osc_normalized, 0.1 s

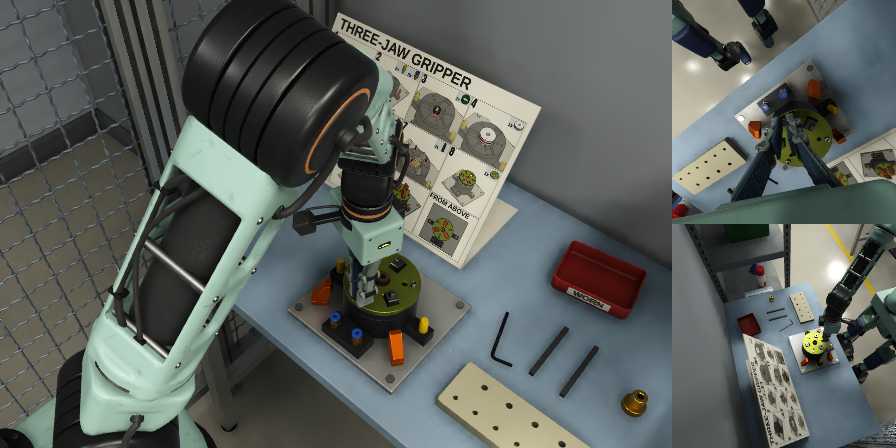R 412 28 111, 0 0 -100, 35 94 0, 9. Base. Camera -28 -317 867, 50 45 -74, 67 -74 1

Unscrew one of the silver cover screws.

[0.001, 0.000, -0.007, 0.000, 0.000, 0.000, 0.74, 0.000, 0.000, 0.000]
